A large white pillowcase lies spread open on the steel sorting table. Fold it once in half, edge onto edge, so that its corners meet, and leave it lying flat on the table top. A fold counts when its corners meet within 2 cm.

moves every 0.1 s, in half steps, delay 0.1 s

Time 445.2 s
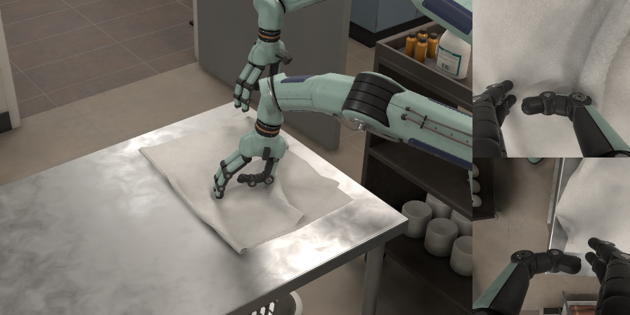C535 R520782736492600494424490436029t500527631i515579678m485579678e601681707 L509797644479598497596521517030t500472634i515419677m485420677e566693576

Rt500500498 Lt500500497
Rt500499497 Lt500501497
R499502501501494501500 Lt500501497
R498504504504486504500
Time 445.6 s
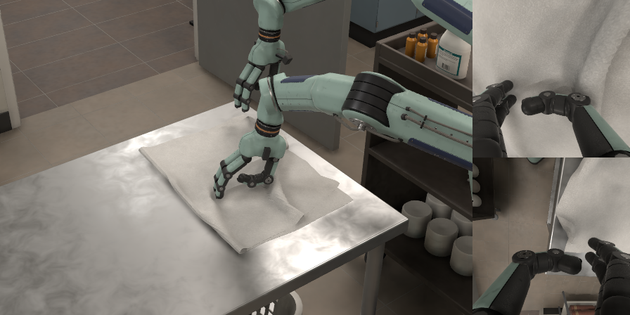C535 R520783736492600494425490434029t500527629i515579678m485579678e601681707 L509797644479598497596521517030t500472632i515419677m485420677e566693576

R500506506504478507500 Lt500500499
R500510506505472509500t500500501 Lt500499500
R498512507507468510500t500501502 Lt500499502
R498514507508466512500t500501502 Lt500499503
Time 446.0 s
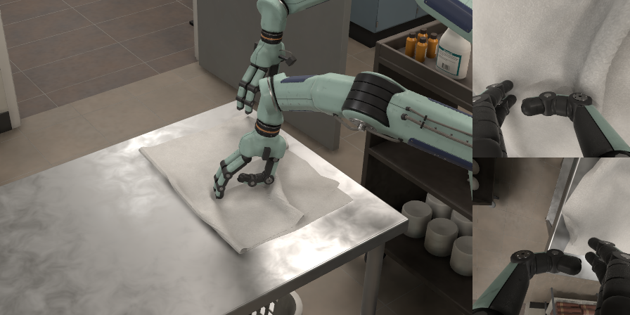C535 R519784737487599496440489421029t500528630i515579678m485579678e603680710 L509797644479598497596521517030t500471632i515419677m485420677e566693576

R498512510508468512500t500501502 Lt500500504
R498512510508468512500t500500502
R500512508505472509500 Lt500500499
R500514506504480507500t500499498
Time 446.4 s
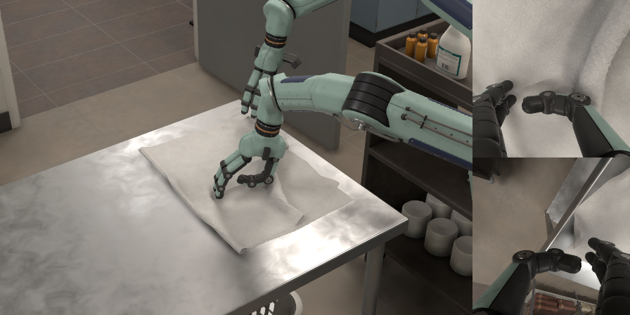C535 R519787739480598497461490409029t500528632i515579678m485579678e607679713 L509797644479598497596521517030t500471636i515419677m485420677e566693576

R498516504503488506500 Lt500500497
R499516501t500499497 Lt500501498
R500518500 Lt500502498
R500518500 Lt500502498
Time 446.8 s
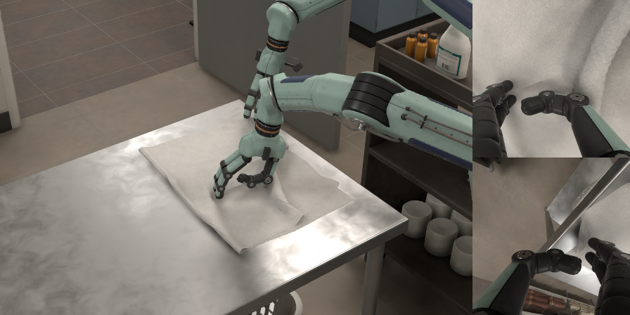C535 R519790740478598497466490406029t500527629i515579678m485579678e607680715 L509797644479598497596521517030t500472632i515419677m485420677e566693576

R500516500 Lt500501497
R499514501t500501501
Rt500501502 Lt500499499
R499504499t500501502 Lt500499501
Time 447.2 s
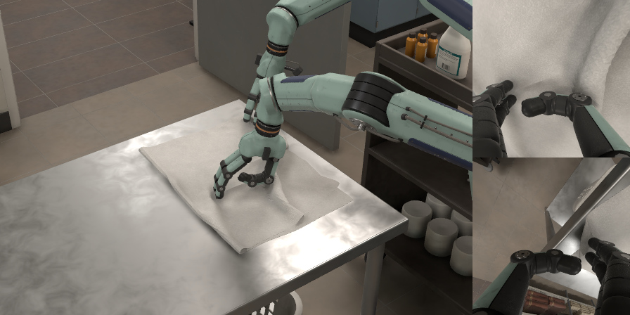C535 R519793740478598497466490407029t500528630i515579678m485579678e607682715 L509797644479598497596521517031t500473629i515419677m485420677e566693576

Rt500501502 Lt500499503
Rt500501503 Lt500499505
R500502500t500500502
Rt500499497 Lt500499504
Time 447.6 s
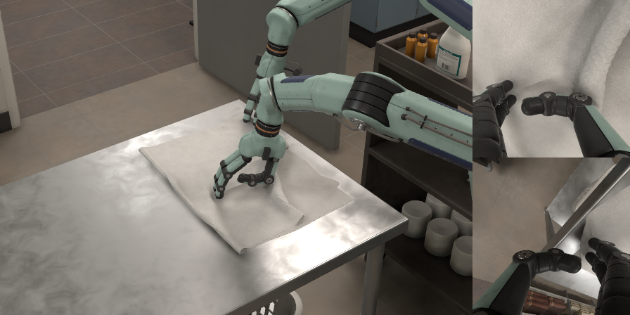C535 R519793740478598497466490407028t500529633i515579678m485579678e607682715 L509797644479598497596521517030t500471634i515419677m485420677e566693576

R500500506t500498498 Lt500500503
R502500511t500499497
R504500516t500499498 Lt500500497
R504500519 Lt500500497
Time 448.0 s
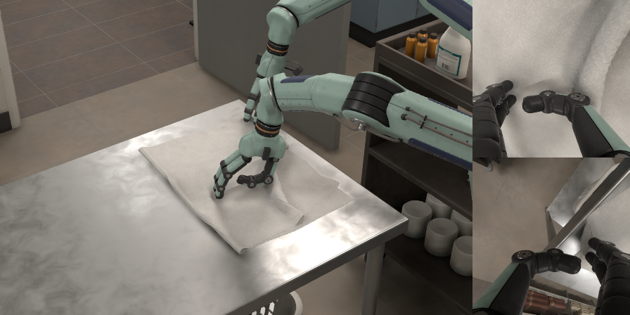C535 R519793742478598497466490407029t500527630i515579678m485579678e607683716 L509797644479598497596521517030t500471636i515419677m485420677e566693576

R505500520t500501500 Lt500500497
R506502524t500501501
R506502524t500501502 Lt500500499
R505502526t500500502 Lt500501498
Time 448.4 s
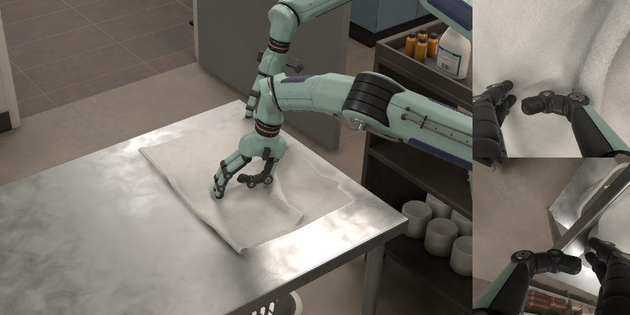C535 R521793747478598497466490407029t500528630i515580678m485579678e608684718 L509797644479598497596521517030t500472633i515419677m485420677e566693576

R506500524t500500503 Lt500502498
R506502521 Lt500502498
R506502521t500500498 Lt500501497
R506502521t500499497
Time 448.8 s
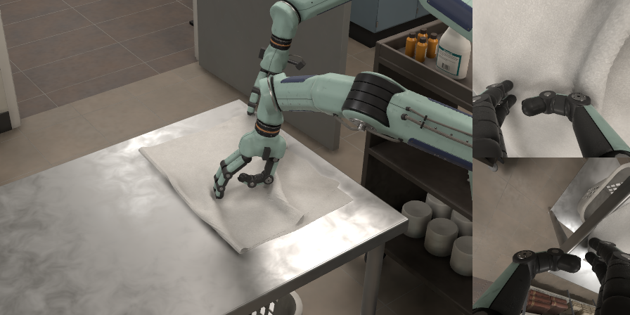C535 R522793751478598497466490407029t500528633i515580677m485579678e609686719 L509797644479598497596521517031t500473631i515419677m485420677e566693576

R506502521 Lt500499499
R505502520t500499498 Lt500499501
R503502521t500500499 Lt500499503
R505502523t500501500 Lt500499505
